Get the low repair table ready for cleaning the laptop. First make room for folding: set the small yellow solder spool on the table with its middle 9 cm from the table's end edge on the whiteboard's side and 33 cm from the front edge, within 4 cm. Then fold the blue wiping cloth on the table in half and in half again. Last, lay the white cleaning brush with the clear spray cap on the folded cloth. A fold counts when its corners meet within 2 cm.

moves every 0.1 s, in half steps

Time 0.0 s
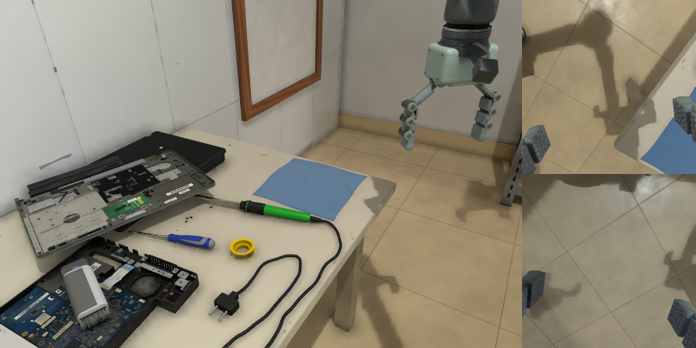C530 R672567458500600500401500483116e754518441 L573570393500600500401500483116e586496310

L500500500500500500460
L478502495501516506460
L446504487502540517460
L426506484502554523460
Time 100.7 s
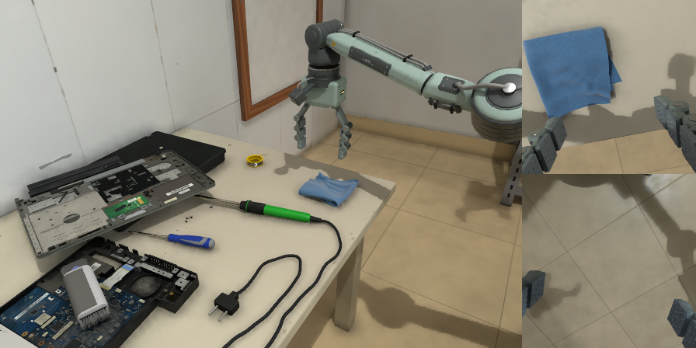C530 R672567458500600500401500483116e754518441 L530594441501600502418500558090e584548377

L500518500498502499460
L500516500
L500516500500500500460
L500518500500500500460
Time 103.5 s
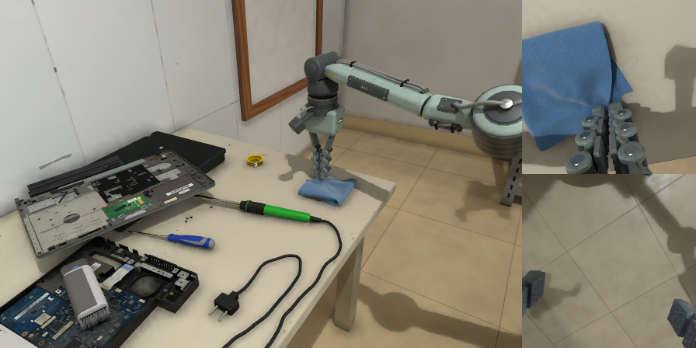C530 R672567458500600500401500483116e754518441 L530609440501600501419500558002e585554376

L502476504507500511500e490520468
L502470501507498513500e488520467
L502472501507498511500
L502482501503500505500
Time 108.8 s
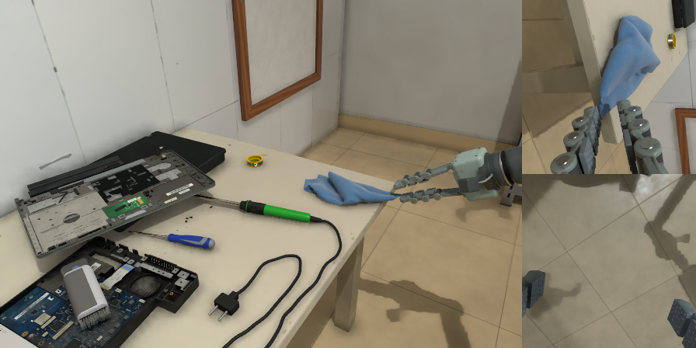C530 R672567458500600500401500483116e754518441 L572608415431553549457415531020e603588302

L517480488
L512468492
L507458495
L504448498e478486511
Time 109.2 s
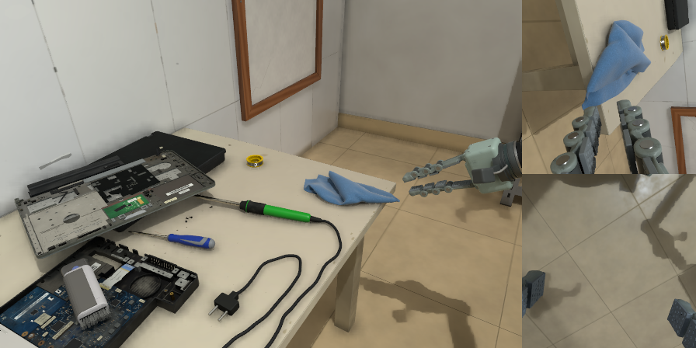C530 R672567458500600500401500483116e754518441 L575601413431553549457415531020e603587301

L500448500e476484514
L500466500
hold
hold
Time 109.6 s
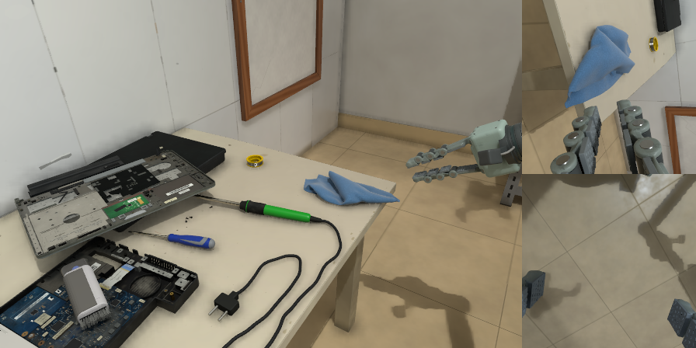C530 R672567458500600500401500483116e754518441 L575594413431553549457415531020e599585303

hold
L477492507479514501540
L454482512459526500540
L447476511452530499540
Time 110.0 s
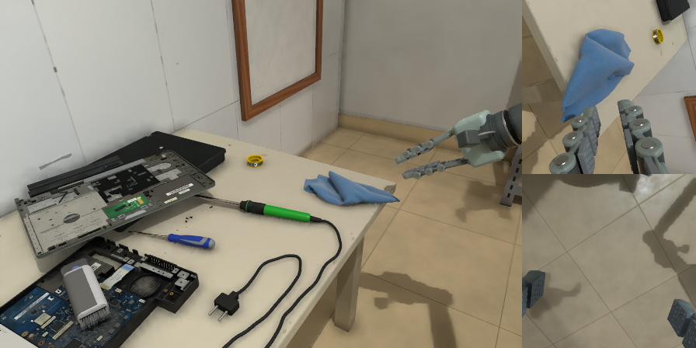C530 R672567458500600500401500483116e754518441 L569592415437563546462424552025e593578305

L450478511452530499540
L450476511453530498540
L449476513453530498540
L449476513452530499540
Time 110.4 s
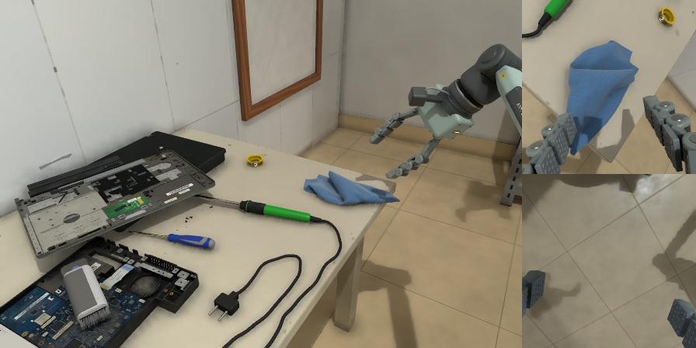C530 R672567458500600500401500483116e754518441 L557587417447578533477449583078e581560313

L448478510453530501540
L448478510453530501531
L448476510452530499500
L448476510452530499500
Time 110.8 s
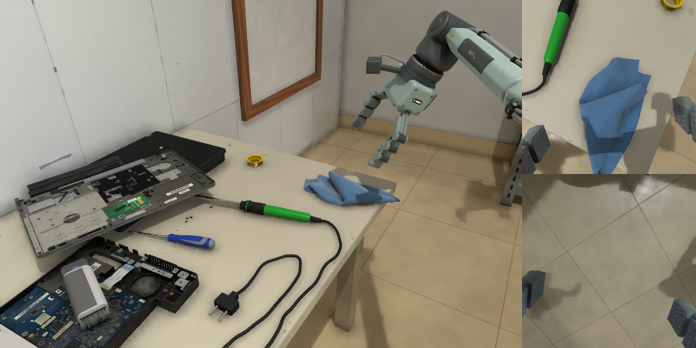C530 R672567458500600500401500483116e754518441 L546582419453587513499484599116e574538325

L451478509457528499500
L472486506474518500500
hold
L498502499
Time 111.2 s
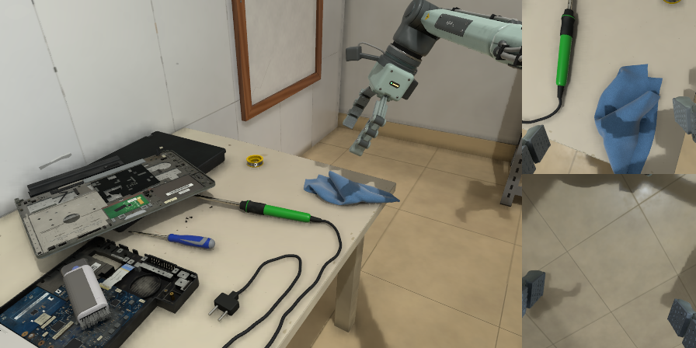C530 R672567458500600500401500483116e754518441 L541579420455589504509501600116e574523333

hold
L500500503503496500460
L501506506509478492460
L500514510517458485460
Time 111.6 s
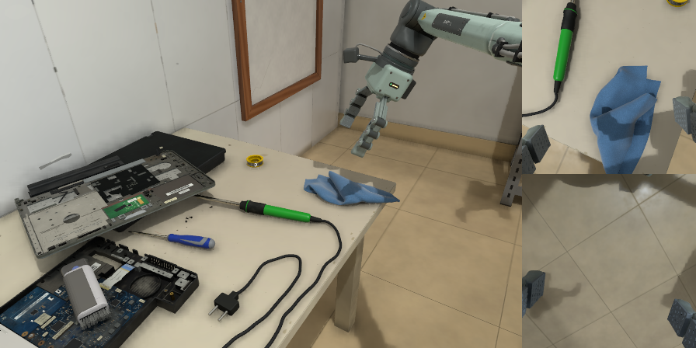C530 R672567458500600500401500483116e754518441 L541580421458591503497495600116e574522334

L500518513521450481500
L500516516522450482460
L500514516522450482460
L500514513522448482460
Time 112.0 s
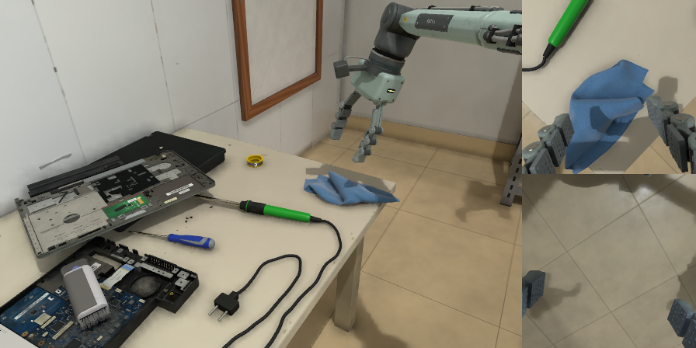C530 R672567458500600500401500483116e754518441 L541584424470595504458483589075e574518338

L500516513522448482460e499508504
L500516516521450481460
L500516516521450481466
L499514514518448484500
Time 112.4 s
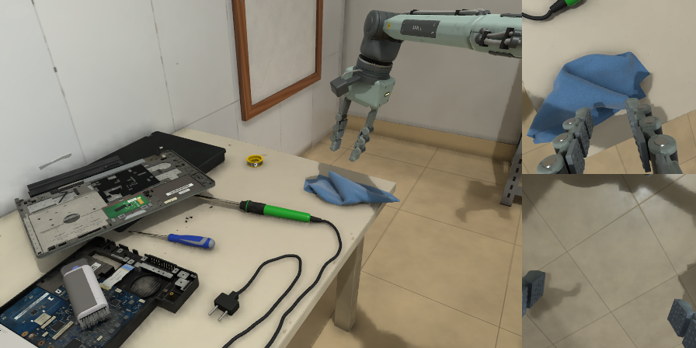C530 R672567458500600500401500483116e754518441 L541587428481598510425479562029e574519340

L498518512511448486500
L500518513506448487500
L500516513502446488500
L500516513500444490500
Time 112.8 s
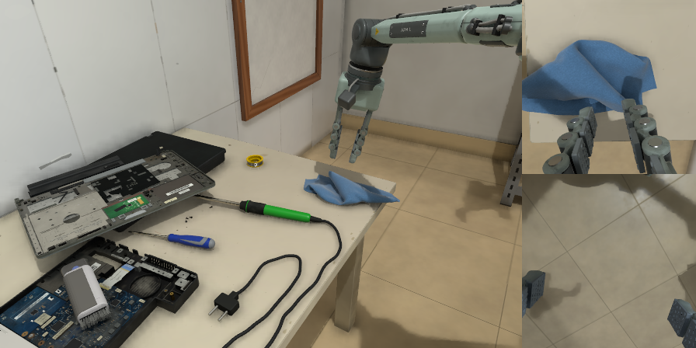C530 R672567458500600500401500483116e754518441 L540591430487599507404485525029e575516346

L500518513500444490500
L500518513499446489500
L499518514499446489500
L500518513499446489500
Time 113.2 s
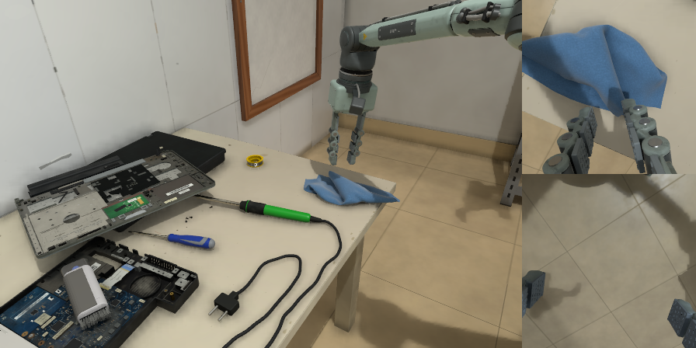C530 R672567458500600500401500483116e754518441 L540595433494600501402494484029e577514356

L501520511500452490500
L500520510501458493500e508500532
L498522509499470494500e508502525
L499526504501482496500e503506518
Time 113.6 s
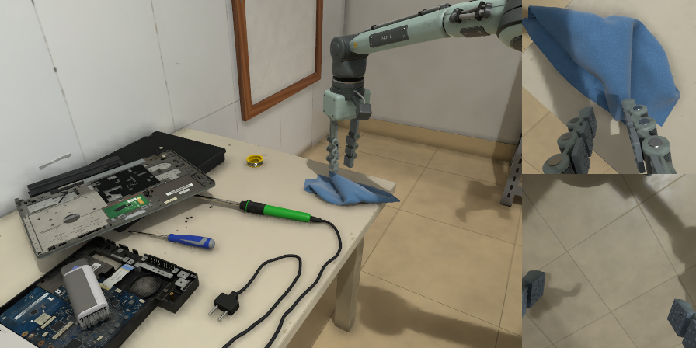C530 R672567458500600500401500483116e754518441 L540600435499600500410499457029e579515363

L499532502e504502514
L500532500e504500514
L500530500
L500530500
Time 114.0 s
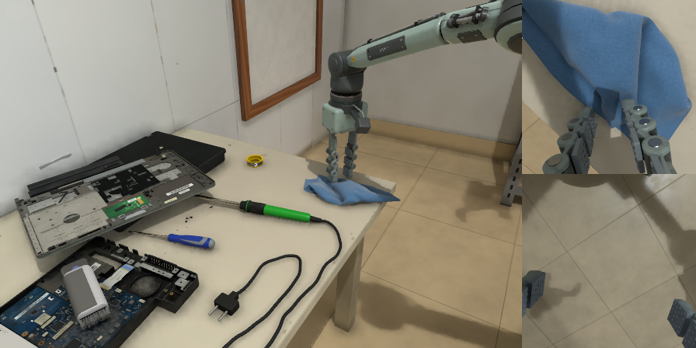C530 R672567458500600500401500483116e754518441 L540607435500600500411500455029e580515366

L500518500500500500500
hold
L500502500
hold
hold
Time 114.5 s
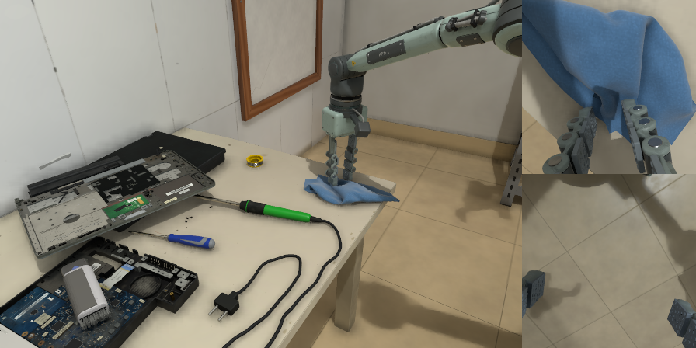C530 R672567458500600500401500483116e754518441 L540608436500600500411500455029e580516366

L500502500499500502500
L500502500498500506490
L500502500499500504490
L500502500500500500490
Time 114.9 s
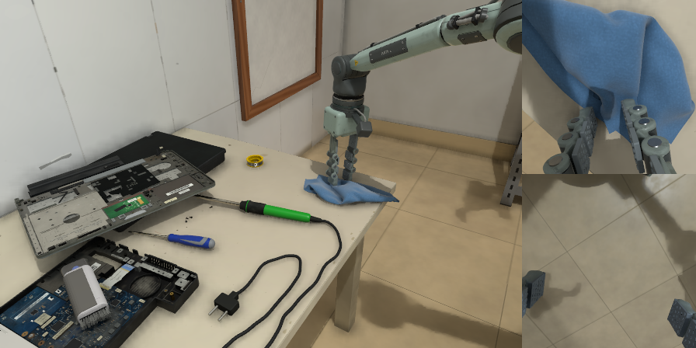C530 R672567458500600500401500483116e754518441 L540609436497600500411497455025e580516367

L500502500
L502502501500500500490
L502502501500500500491
L500500500500500500493
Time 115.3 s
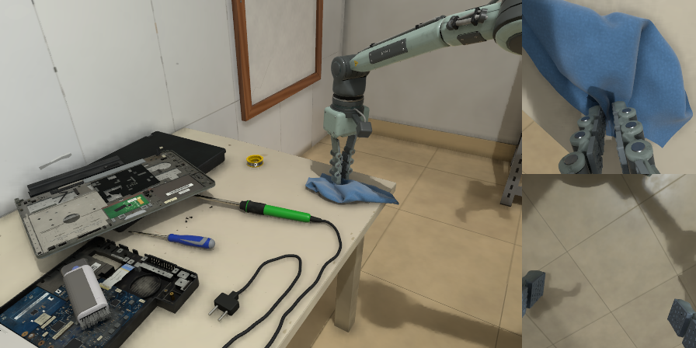C530 R672567458500600500401500483116e754518441 L540609436497600499411497455008e580516367

L500500500500500500495
hold
hold
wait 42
L503486493502506501500
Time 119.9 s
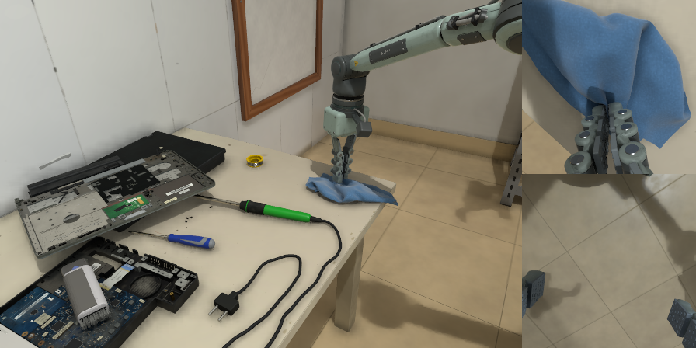C530 R672567458500600500401500483116e754518441 L540609436497600499411497455002e580516367

L506470487503512503500
L507462485505514504500
L509468486505512504500
L505482491504508501500
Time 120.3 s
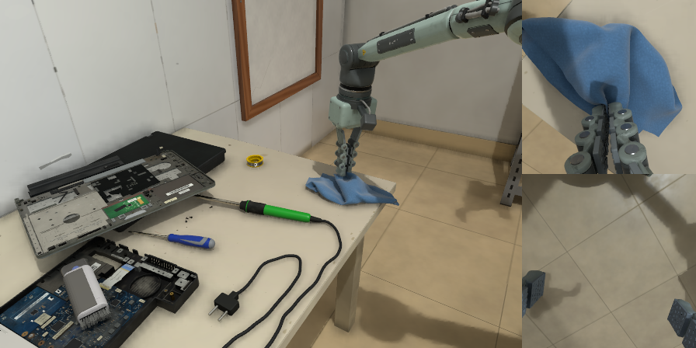C530 R672567458500600500401500483116e754518441 L542602433494600503407496464002e578512357

hold
L500500500
hold
hold
hold
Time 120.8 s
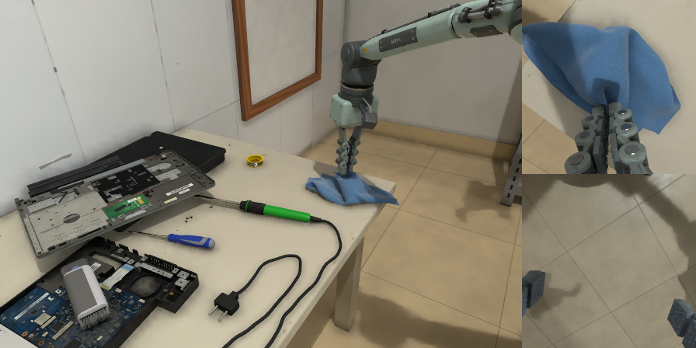C530 R672567458500600500401500483116e754518441 L542601432495600504406497465002e578512356

L503490487501510506500
L509480473502518510500
L514476470504522511500
L514478470503522513500
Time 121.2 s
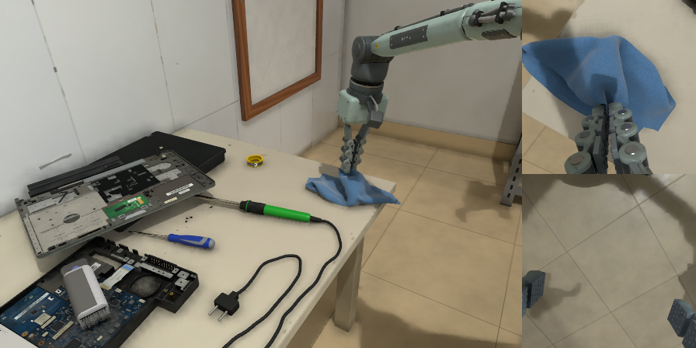C530 R672567458500600500401500483116e754518441 L544597428489599507403491475002e576513346

L514480467504524514500
L512484466504524514500
L514492467501524514500
L515496469502526517500e501658442
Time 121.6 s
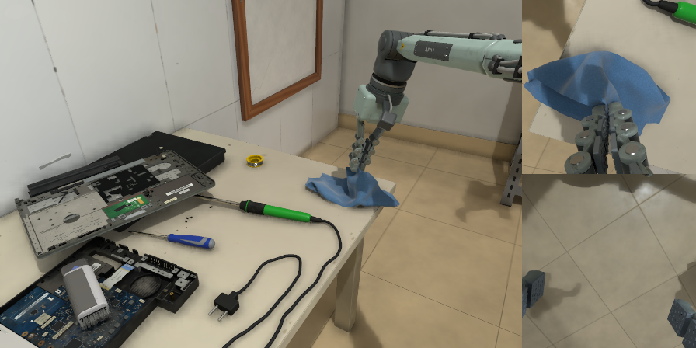C530 R672567458500600500401500483116e754518441 L547594421480597513402481493002e574527329

L516500467502528520500
L513502459502526523500
L510502459502526523500
L510506459500526523500
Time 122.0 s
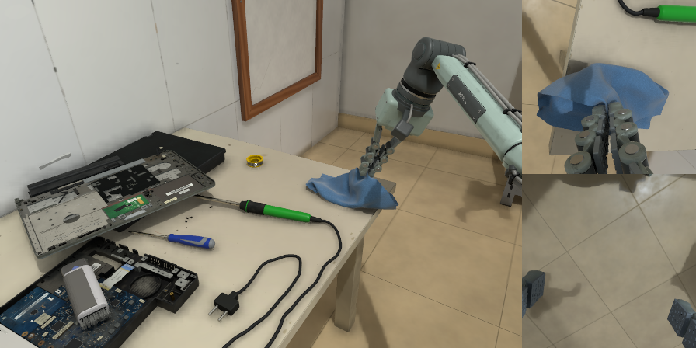C530 R672567458500600500401500483116e754518441 L550593414468592523407465512002e579559319

L512508463498524524500
L511510468501522524500
L511516470501522524500
L510518472500520526500
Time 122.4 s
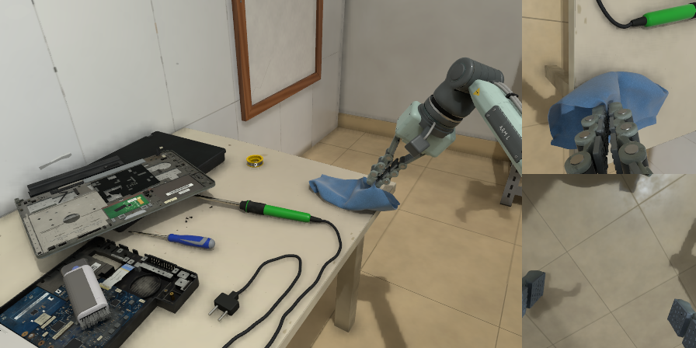C530 R672567458500600500401500483116e754518441 L553595407457585530419449527002e587570308

L510516475500520526500
L512516476500520523500
L508510483500512516500
L503504493
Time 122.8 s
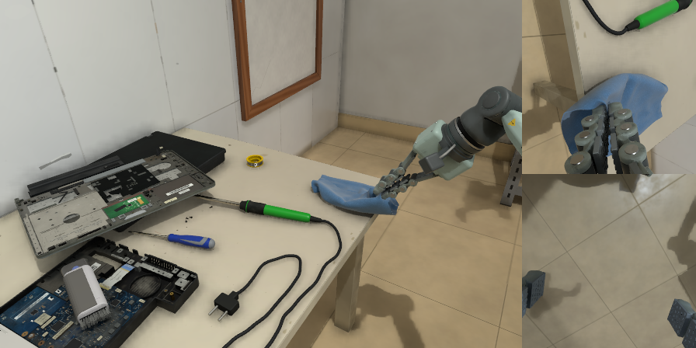C530 R672567458500600500401500483116e754518441 L555598402448577537432436537002e595575298

hold
L500502500498500499500
hold
L500500500
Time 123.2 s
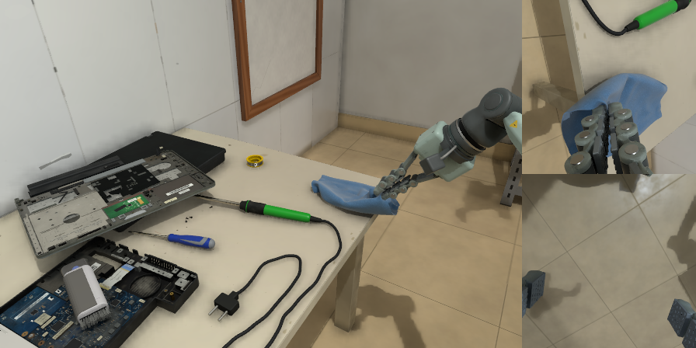C530 R672567458500600500401500483116e754518441 L555598402447577537433436537002e595575298

L504502501500502503500
L516512505504504511500
L525520510508506519500
L528522513508506522500
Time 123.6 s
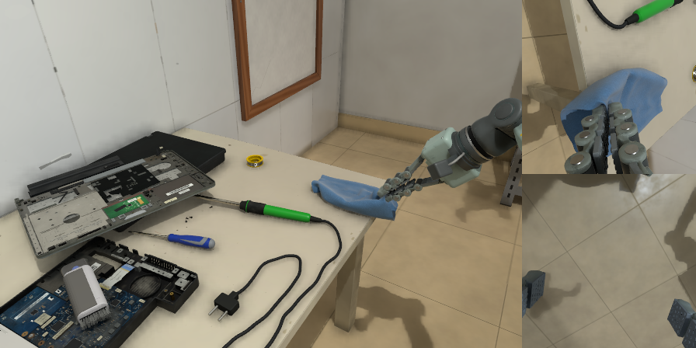C530 R672567458500600500401500483116e754518441 L557600402444573539437432537002e597577296

L529522515508506519500
L527524517507504516500
L525524520509502515500
L524522524508502512500
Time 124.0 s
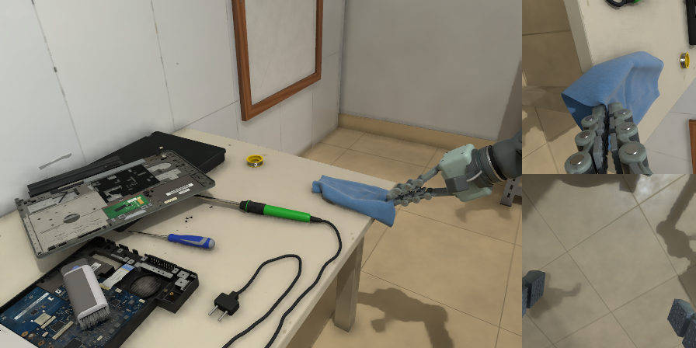C530 R672567458500600500401500483116e754518441 L564606407435561546450420534002e601581295

L521518522508502509513
L511512512
hold
hold
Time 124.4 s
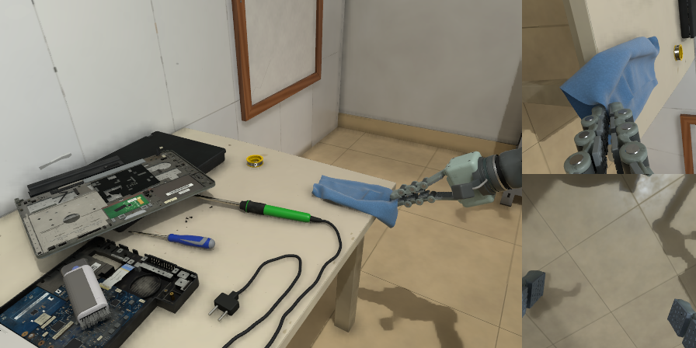C530 R672567458500600500401500483116e754518441 L567608410433556548454417532006e603583296

hold
hold
L503498497
L513496490
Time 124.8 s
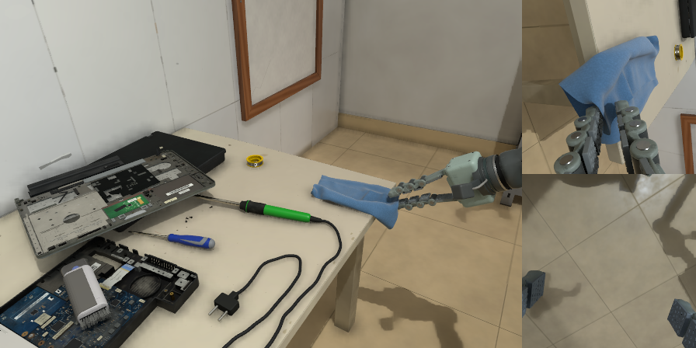C530 R672567458500600500401500483116e754518441 L567608409433556548454417532016e603583295

L521490484
L521484484
L519478487
L512468492
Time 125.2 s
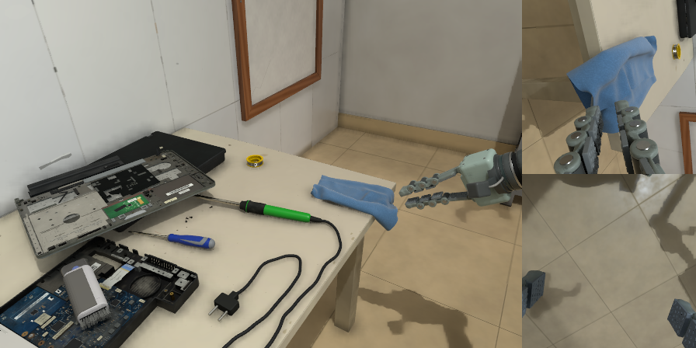C530 R672567458500600500401500483116e754518441 L571605406433556548454417532016e604583293

L505458497
L499454502495500496500
L487456507489500494540
L476464514480502489540e442462546
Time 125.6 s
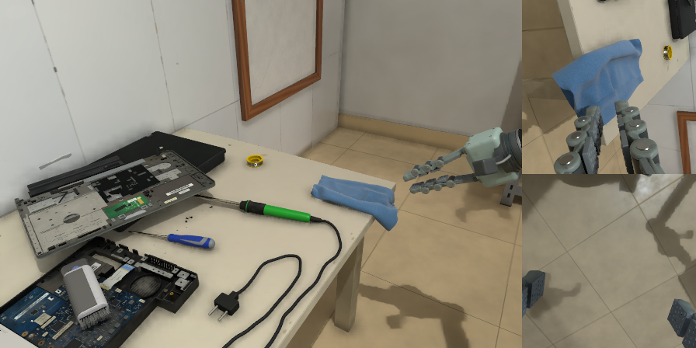C530 R672567458500600500401500483116e754518441 L571595406434560546452420535016e599580296

L468474518473504483540e433450554
L460482521468504479540
L456486523465506477540
L456488523463506475540
